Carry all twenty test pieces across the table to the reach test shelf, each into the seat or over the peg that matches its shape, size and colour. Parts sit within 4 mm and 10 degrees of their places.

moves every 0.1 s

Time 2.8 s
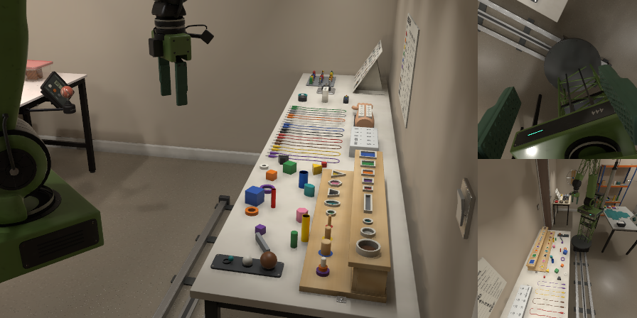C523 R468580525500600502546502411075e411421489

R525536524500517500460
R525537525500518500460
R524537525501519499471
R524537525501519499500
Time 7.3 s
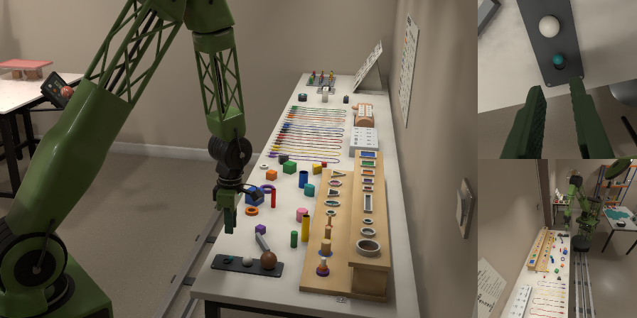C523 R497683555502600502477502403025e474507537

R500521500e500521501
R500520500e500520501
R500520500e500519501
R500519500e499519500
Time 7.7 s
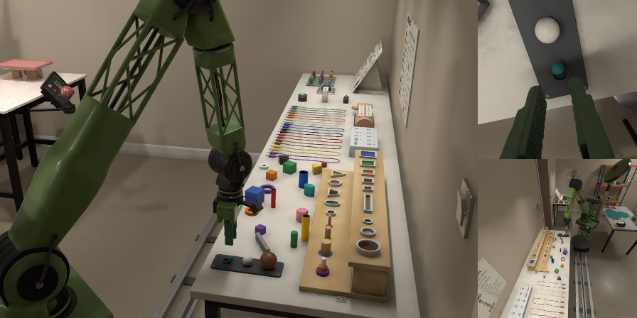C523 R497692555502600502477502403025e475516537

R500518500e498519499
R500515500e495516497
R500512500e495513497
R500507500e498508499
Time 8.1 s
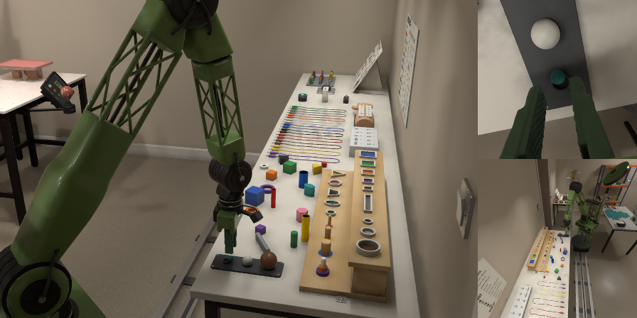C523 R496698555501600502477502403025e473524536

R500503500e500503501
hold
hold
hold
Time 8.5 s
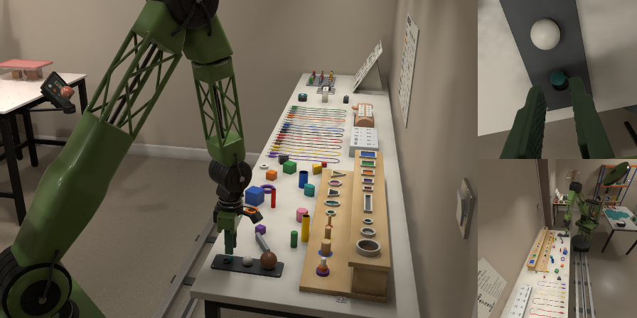C523 R496698555501600502477502403025e473524536

R500509499
R501516499
R501516500
R500512500
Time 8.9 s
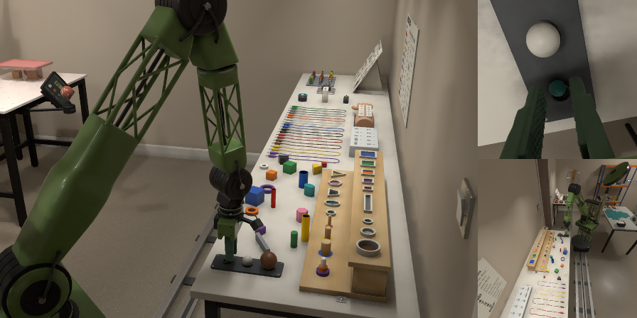C523 R497704555501600502477502403025e477528539

R500509500
R500506500
R500504500
hold
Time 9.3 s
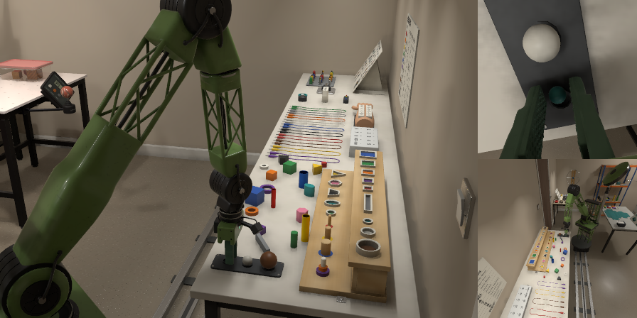C523 R497706555501600502477502403025e480530541

R500501500
R500500500500500499492
hold
hold
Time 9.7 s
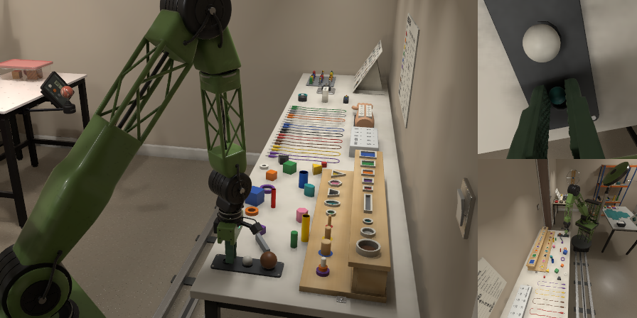C523 R497706555502600502477502403017e480531541

hold
R500501500500500500491
hold
hold
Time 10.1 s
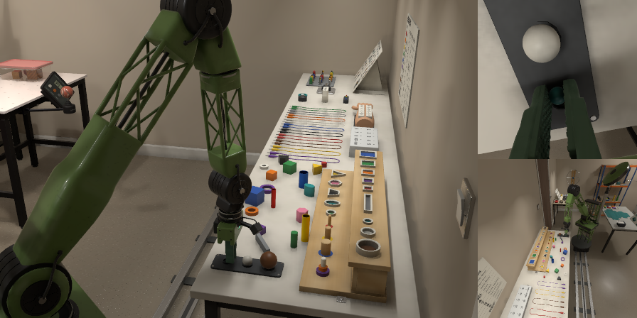C523 R497706555502600502477502403014e480531541

hold
hold
hold
R500492500
R502483500
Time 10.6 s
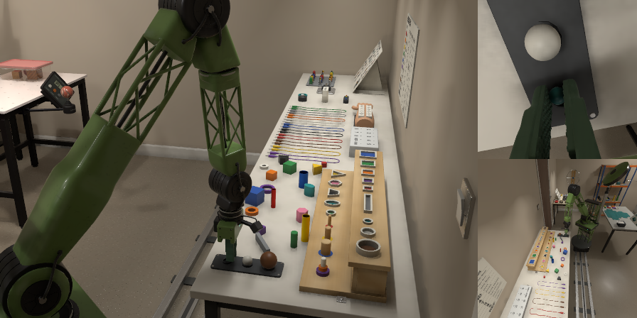C523 R497704555502600502477502403014e479530540

R512476501
R525474503
R538477504
R547482505
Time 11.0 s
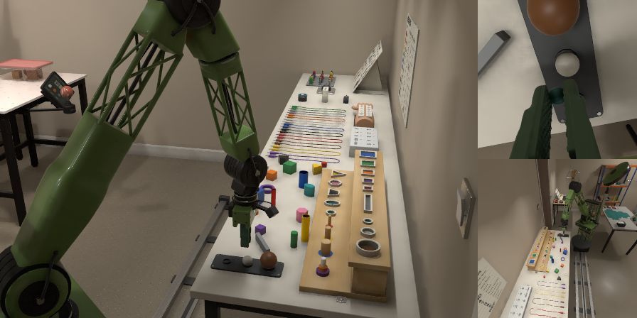C523 R510693556502600502477502403014e475524533

R551487505
R551488506
R552489506
R552489506
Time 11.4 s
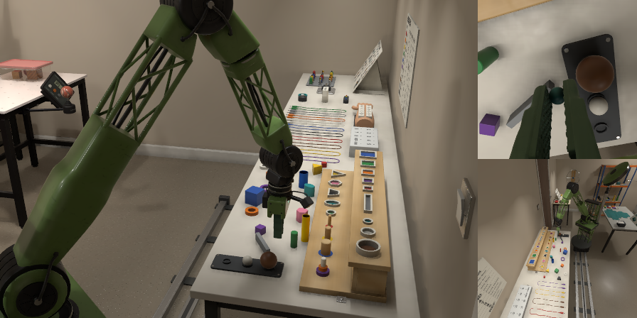C523 R533688558502600502477502403014e481526529

R551488506
R551488507
R551488506
R551488505500500500500
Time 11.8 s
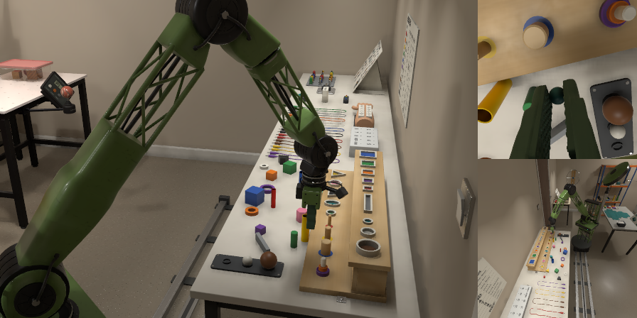C523 R555682561502600502477502403014e489531527

R552488505
R553488505
R552488506
R552488506
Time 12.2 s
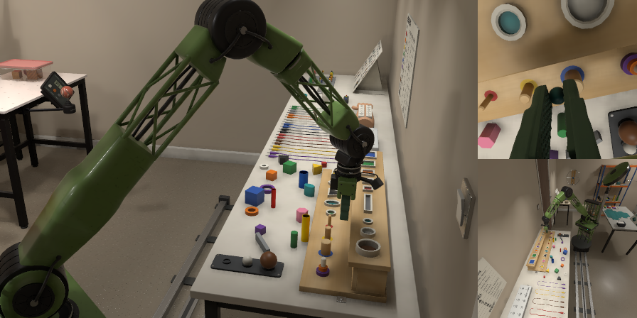C523 R579677564501600501477502403014e499538526

R547491504
R539495503
R525501503
R512505501
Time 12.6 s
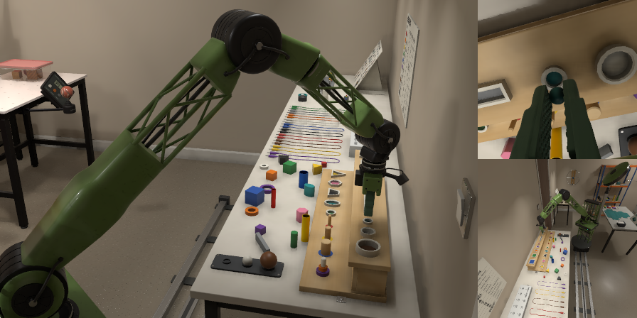C523 R593676565501600502477502403014e507546527

R504504500
R501501500
hold
hold
R499502501
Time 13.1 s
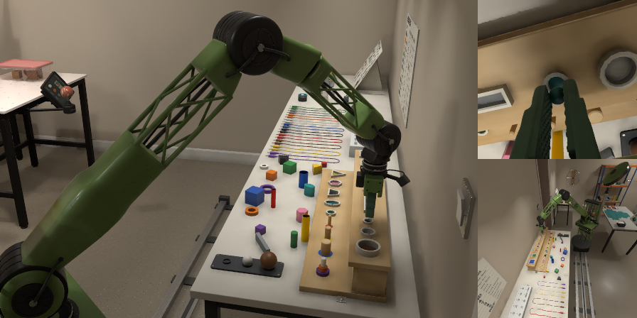C523 R594676565502600502477502403014e508547527

R499504502
R499505502
R499505501
R499506500
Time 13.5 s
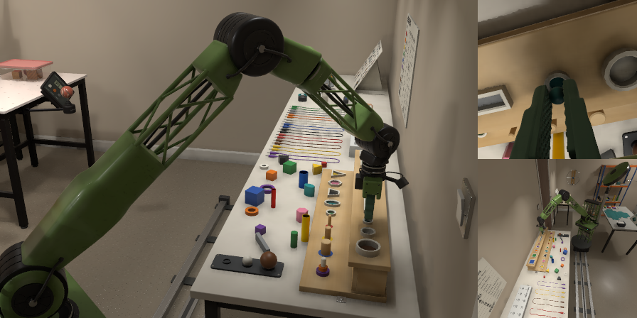C523 R593678566502600502477502403014e509548528

R500507500
R500506500
R500504500
R500502500
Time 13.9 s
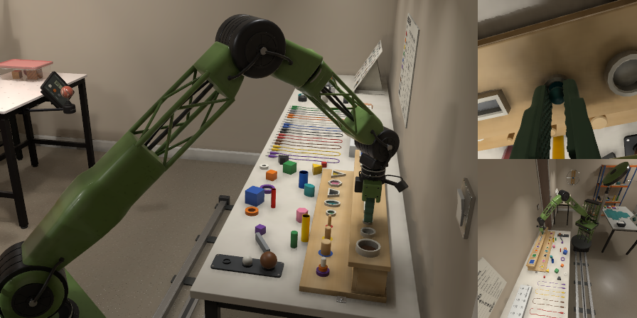C523 R593681565502600502477502403014e509549528

hold
hold
hold
R500500500500500500514
R500500500500500500508
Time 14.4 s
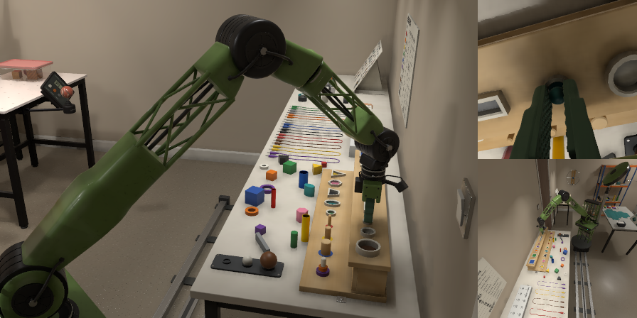C523 R593681565502600502477502403016e509549528

hold
hold
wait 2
R499494500
R496487501500500500503
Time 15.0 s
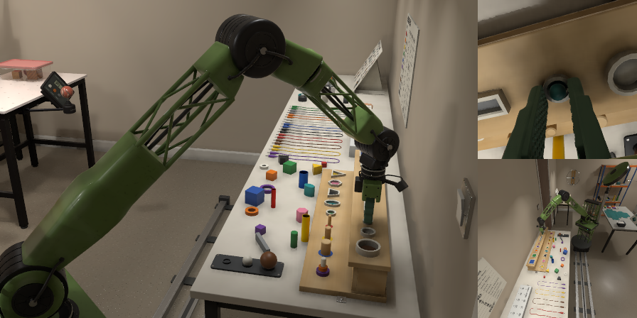C523 R593680566502600502477502403022e509548528

R484484506500501500500
R472487512500503500511
R461493517500506500500
R455501519500508500505
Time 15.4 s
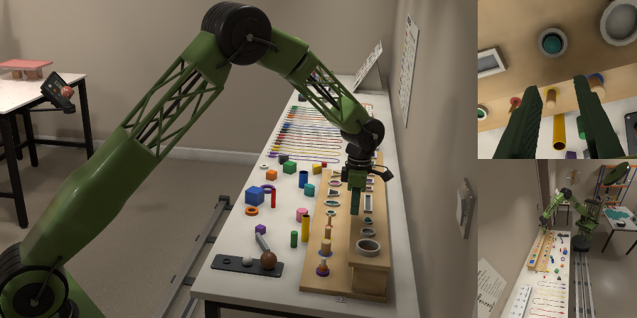C523 R582675570502600502472502404033e501541530

R453506520500509500500
R454508520500509500500
R454510520500509501500
R454511520500509501500
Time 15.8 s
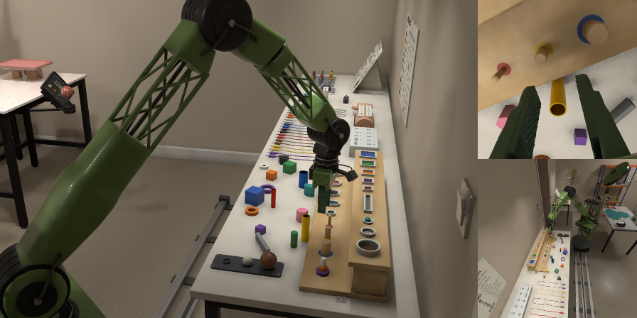C523 R564677578503600501461502408037e490536536

R454510520500509500500
R454510520500509500500
R454512519500509501500
R454514519500509501500
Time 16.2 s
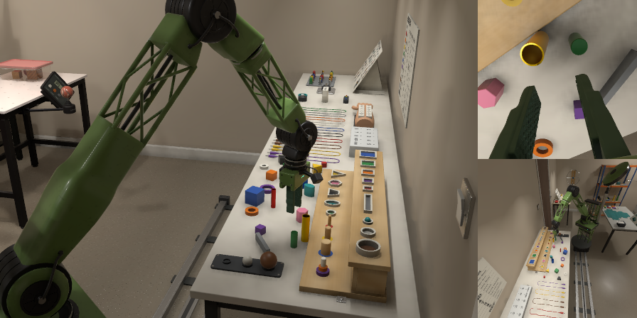C523 R541683588503600501447502415037e481533543

R455516519500509500500
R458519518500508500500
R466523514500506501500
R475524510500504501500
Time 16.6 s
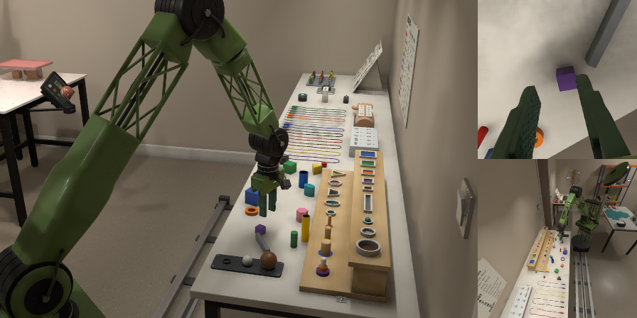C523 R523692596503600500437502422037e475533552

R486520505
R494514502
R499507500
hold
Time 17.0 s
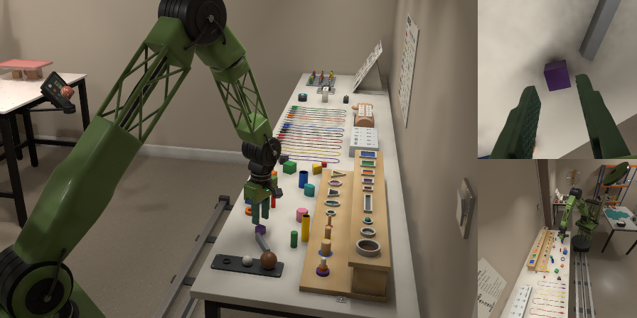C523 R519698597502600500436502423037e476537556

hold
hold
R498504502500501500500
R495508504500502500500
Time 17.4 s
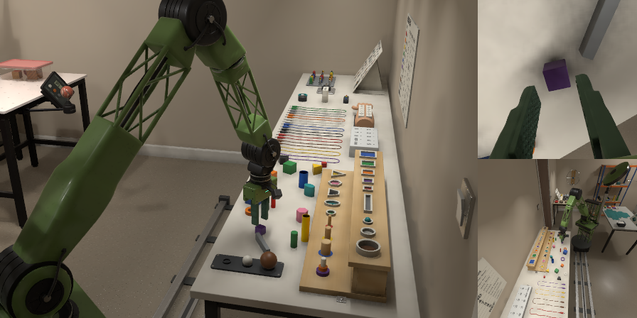C523 R518699598502600500435502424037e477537557

R496510503500502500500
R498509501
R500511500
R500512500
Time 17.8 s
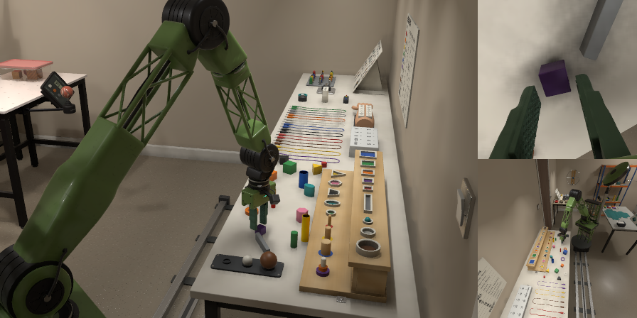C523 R518704598502600500434502425037e478540559

R500511500
R500508500
hold
R500501500
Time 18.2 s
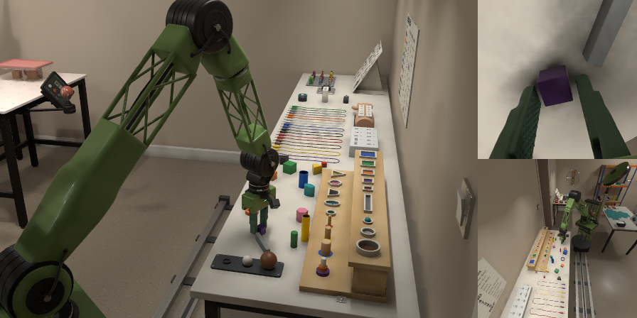C523 R518707598502600500434502425037e480542561

R500500500500500500479
hold
hold
hold
